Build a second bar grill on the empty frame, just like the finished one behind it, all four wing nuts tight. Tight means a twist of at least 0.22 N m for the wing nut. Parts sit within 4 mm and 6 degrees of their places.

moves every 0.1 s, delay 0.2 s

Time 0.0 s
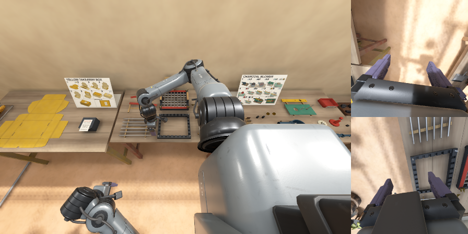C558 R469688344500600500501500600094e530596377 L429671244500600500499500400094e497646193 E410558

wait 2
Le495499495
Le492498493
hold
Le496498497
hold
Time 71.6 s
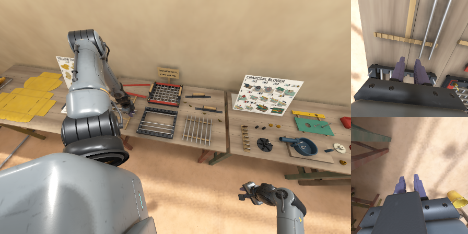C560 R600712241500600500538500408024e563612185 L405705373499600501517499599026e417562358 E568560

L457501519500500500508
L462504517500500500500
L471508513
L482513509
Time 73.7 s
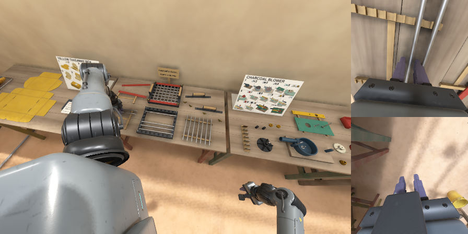C560 R600712241500600500538500408024e562612185 L376720386501600500516500599024e408589352 E568560

hold
hold
hold
hold
hold
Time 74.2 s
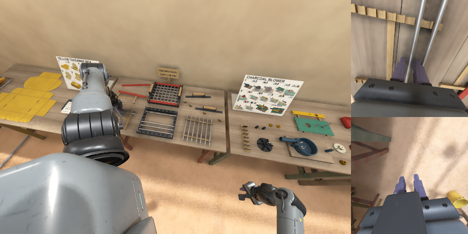C560 R600712241500600500538500408024e562612185 L376720387501600500516500599017e408589352 E568560

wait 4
L500496500
L500490500
L500482501
L501476501
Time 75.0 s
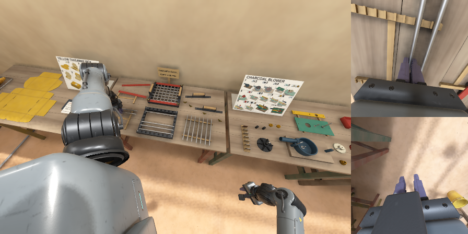C560 R600712240500600500538500408024e562612185 L376719386501600500516500599009e408588352 E568560

L505475500
L512478498
L525486494
L537494492
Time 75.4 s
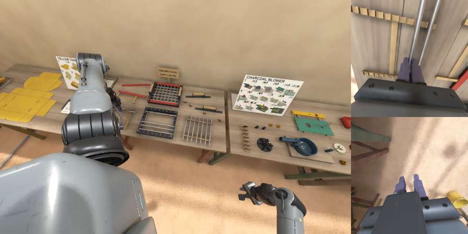C560 R600712241500600500538500408024e563612185 L377710387500600501516499599009e410578355 E568560

L544498491
L546499490
L547499488
L548500487
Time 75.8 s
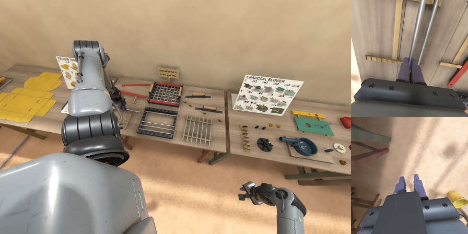C560 R600712241501600500538500408024e562612185 L391706383500600501516499599009e414568357 E568560

L547500487
L546499488
L545500489
L545501489
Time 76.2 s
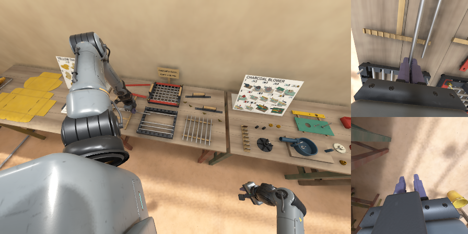C560 R600712241501600500538500408024e562612185 L409706379500600500516500599009e416563358 E568560

L547501488499500500500
L547501487
L546500488
L545500488
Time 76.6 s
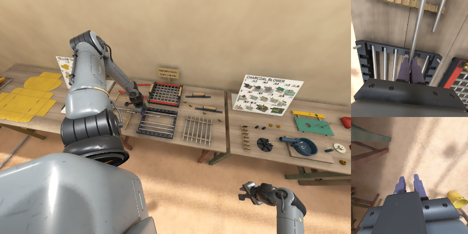C560 R600712241500600500538500408024e563612185 L432707373500600500516500599009e417564358 E568560

L541500490
L536502491
L526506494
L516511497
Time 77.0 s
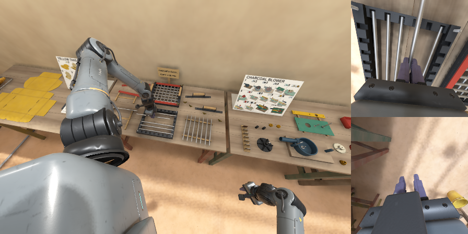C560 R600712241501600500538500408024e562612185 L452707368500600500516500599009e417571358 E568560

L507515498
L502515499
L500513500
L500510501
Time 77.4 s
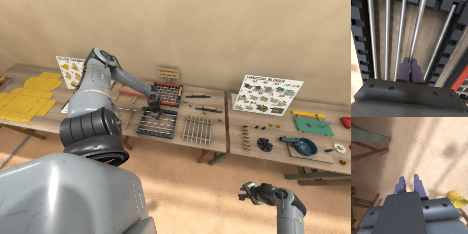C560 R600712241501600500538500408024e562612185 L460712366500600499516501599009e418581358 E568560

L500505501
hold
hold
hold
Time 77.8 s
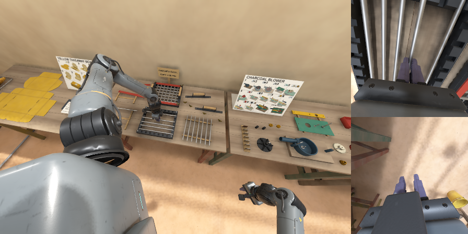C560 R600712241500600500538500408024e562612185 L460716366500600499516501599009e418585357 E568560

L500500499
L501501499
L501502500501500500500
L501503501
L501503500
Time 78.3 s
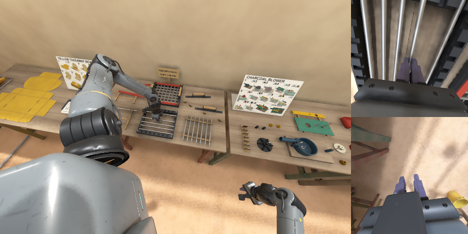C560 R600712241500600500538500408024e562612185 L460716366500600499516501599009e418585357 E568560

L501503500
L501502501
L500502501
L501502501
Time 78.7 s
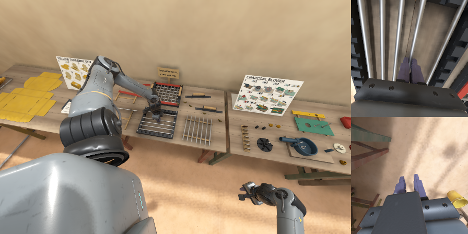C560 R600712241500600500538500408024e563612185 L460718366500600500516500599009e418587357 E568560

L501502500
L501502501
hold
hold
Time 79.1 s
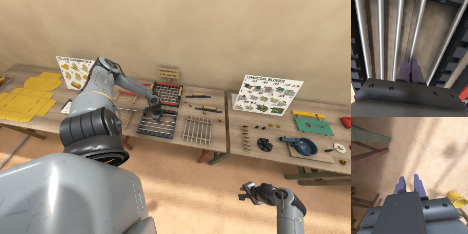C560 R600712241500600500538500408024e563612185 L460719366500600500517500599009e418588356 E568560

L500499500
hold
hold
hold
L501500500500500500514
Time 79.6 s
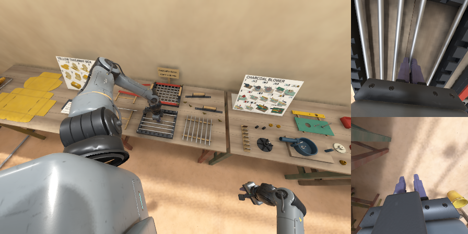C560 R600712241500600500538500408024e563612185 L460719366500600500517500599009e418588356 E568560

L501500501500500500509
hold
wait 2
L499497499
L499492498
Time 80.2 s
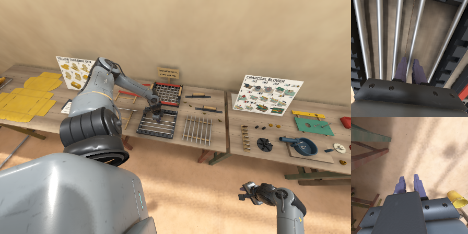C560 R600712241501600500538500408024e562612185 L461719367500600500517500599018e418588356 E568560

L500485499
L499478501
L495475503
L488474505
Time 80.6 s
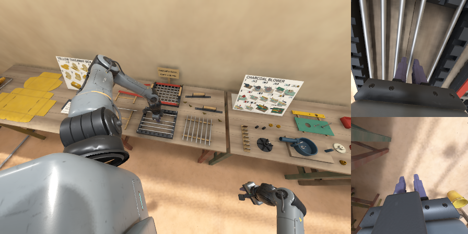C560 R600712241500600500538500408024e562612185 L460716366500600501517499599018e418585357 E568560

L475482509
L463493514499500500505
L455499516
L453498516
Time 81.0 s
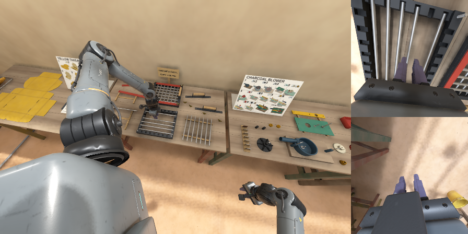C560 R600712241500600500538500408024e562612185 L455705368500600501517499599018e417571358 E568560

L453499515
L454501515
L455501515
L454501516
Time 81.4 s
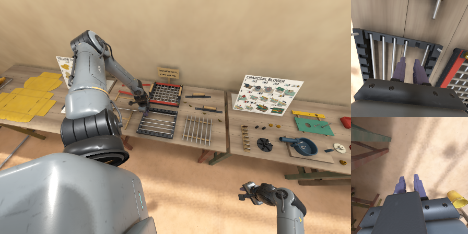C560 R600712241500600500538500408024e563612185 L434705375500600500517500599023e417563358 E568560

L454500517
L455500517
L454500517
L454501516
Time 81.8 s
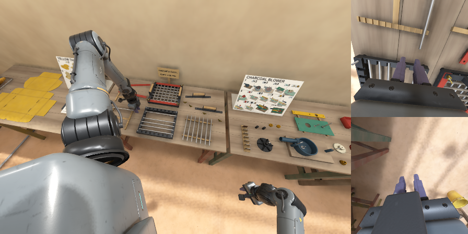C560 R600712241500600500538500408024e563612185 L414705382500600500517500599023e417563358 E568560

L454500516
L455500516
L459501514
L466505512
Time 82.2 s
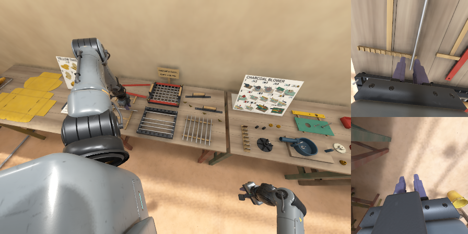C560 R600712241500600500538500408024e563612185 L394705389500600499517500599023e415568357 E568560

L476511508
L487517505
L495517502
L499513501
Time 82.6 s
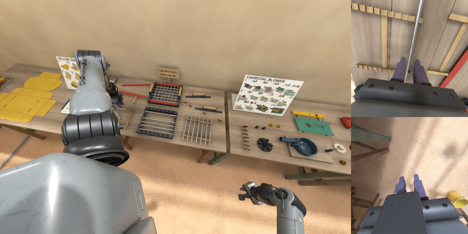C560 R600712241500600500538500408024e563612185 L380707394500600499517501599023e411579355 E568560

L500507501
hold
hold
L500504499
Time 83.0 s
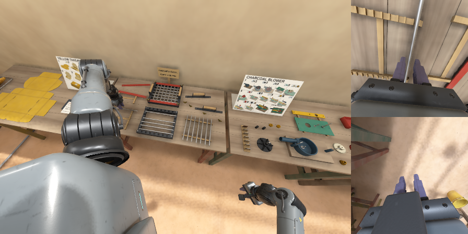C560 R600712241500600500538500408024e562612185 L377713395500600500517500599023e409585353 E568560

L499508499501499500500
L499511498
L499511499
L500510500
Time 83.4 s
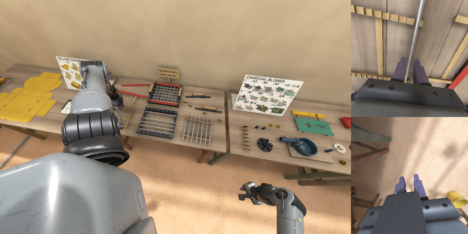C560 R600712241500600500538500408024e563612185 L377715395500600500516500599023e409587353 E568560

L500508500
L500505501
hold
hold
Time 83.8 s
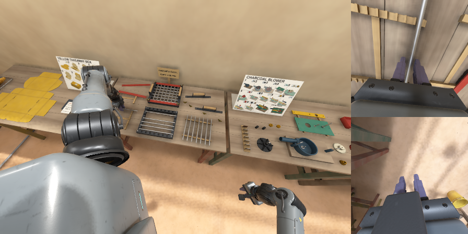C560 R600712241500600500538500408024e562612185 L377719395500600501516499599023e408592351 E568560

L499499500500500500477
hold
L500500500
hold
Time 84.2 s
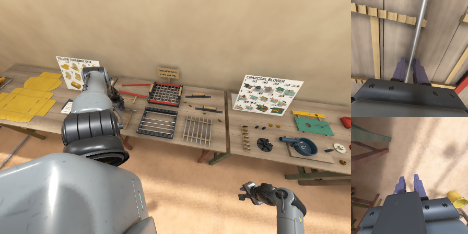C560 R600712241500600500538500408024e562612185 L377720395500600500516500599023e408592351 E568560

hold
hold
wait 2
L500496500
L499490500
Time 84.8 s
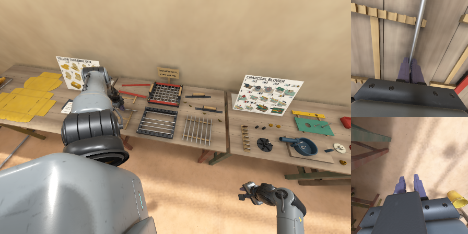C560 R600712241500600500538500408024e563612185 L377720395500600500516500599009e408592351 E568560

L499482500
L500476500
L505475499
L512478497
